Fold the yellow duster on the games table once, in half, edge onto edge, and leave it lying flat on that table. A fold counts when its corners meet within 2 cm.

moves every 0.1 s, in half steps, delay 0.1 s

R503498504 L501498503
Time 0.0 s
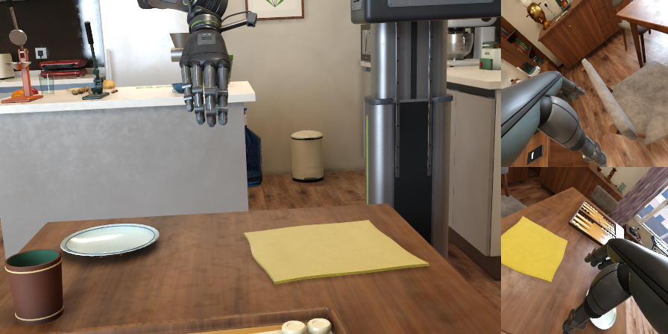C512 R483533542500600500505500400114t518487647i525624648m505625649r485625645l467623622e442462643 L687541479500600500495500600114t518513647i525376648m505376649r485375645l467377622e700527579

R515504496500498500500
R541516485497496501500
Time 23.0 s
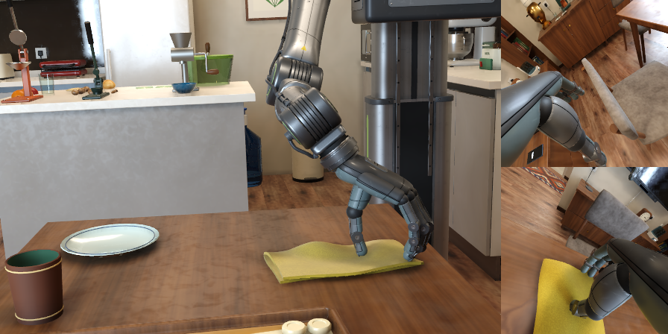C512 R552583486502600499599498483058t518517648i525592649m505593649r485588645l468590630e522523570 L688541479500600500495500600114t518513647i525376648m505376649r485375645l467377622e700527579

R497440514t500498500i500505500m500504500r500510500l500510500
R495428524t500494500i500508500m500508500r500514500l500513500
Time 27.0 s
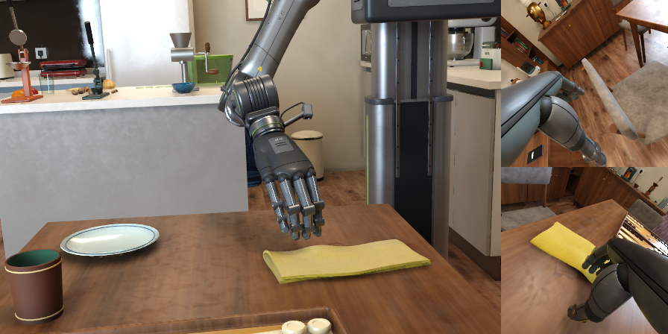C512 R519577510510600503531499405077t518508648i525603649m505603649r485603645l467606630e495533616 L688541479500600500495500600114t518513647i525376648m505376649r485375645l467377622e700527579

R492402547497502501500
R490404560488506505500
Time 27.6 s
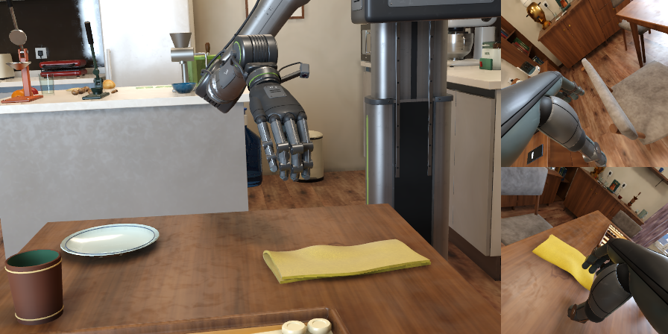C512 R517556522505599490526489404077t518508648i525603649m505603649r485603645l467606630e481526629 L687541479500600500495500600114t518513647i525376648m505376649r485375645l467377622e700527579

hold
hold
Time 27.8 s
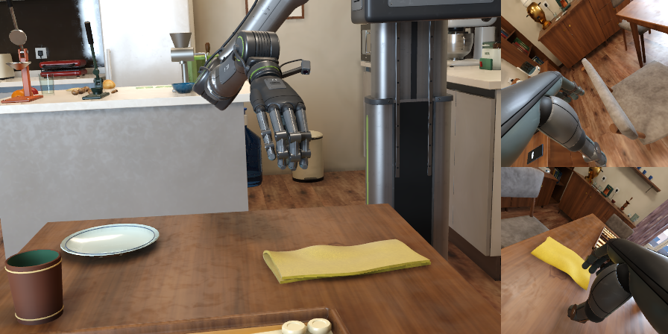C512 R517553525504599486525485404077t518508648i525603649m505603649r485603645l467606630e479525634 L688541479500600500495500600114t518513647i525376648m505376649r485375645l467377622e700527579

hold
hold
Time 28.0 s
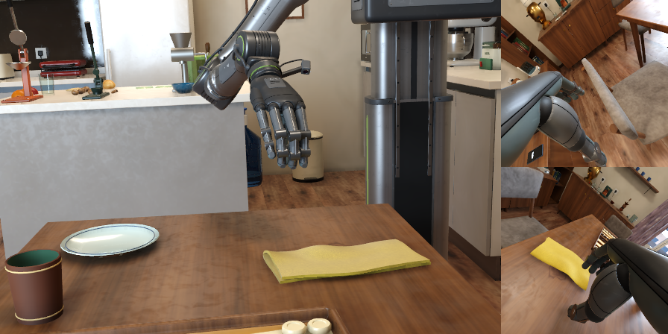C512 R517553525504599485525485404077t518508648i525603649m505603649r485603645l467606630e479525635 L688541479500600500495500600114t518513647i525376648m505376649r485375645l467377622e700527579

hold
hold
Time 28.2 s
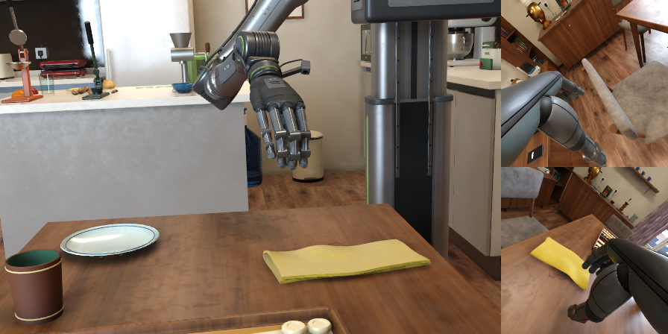C512 R516553525504599486525485404077t518508648i525603649m505603649r485603645l467606630e479525635 L688541479500600500495500600114t518513647i525376648m505376649r485375645l467377622e700527579

hold
R503498504
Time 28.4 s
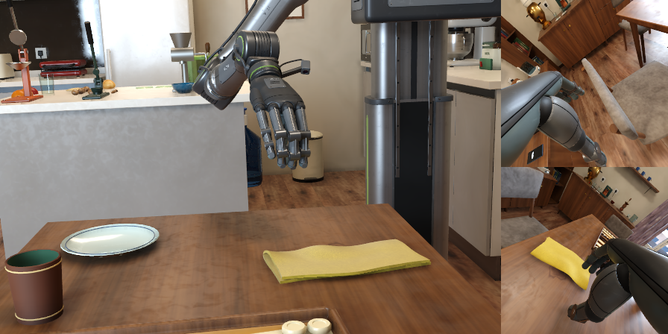C512 R516553525504599486525485404077t518508648i525603649m505603649r485603645l467606630e479525635 L688541479500600500495500600114t518513647i525376648m505376649r485375645l467377622e700527579

hold
hold
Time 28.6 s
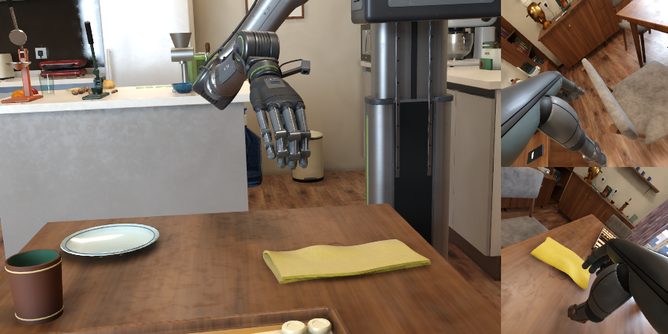C512 R517553525504599486525485404077t518508648i525603649m505603649r485603645l467606630e479525635 L687541479500600500495500600114t518513647i525376648m505376649r485375645l467377622e700527579

hold
hold
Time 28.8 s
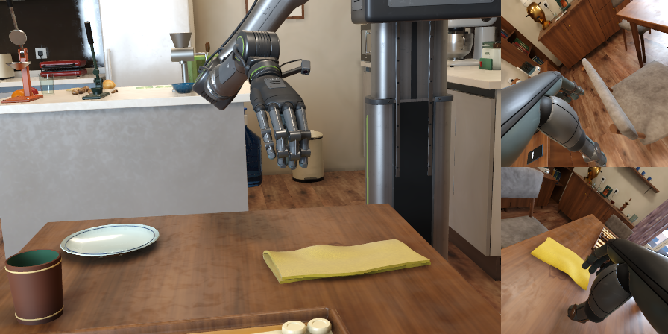C512 R517553525504599486525485404077t518508648i525603649m505603649r485603645l467606630e479525635 L687541479500600500495500600114t518513647i525376648m505376649r485375645l467377622e700527579

done
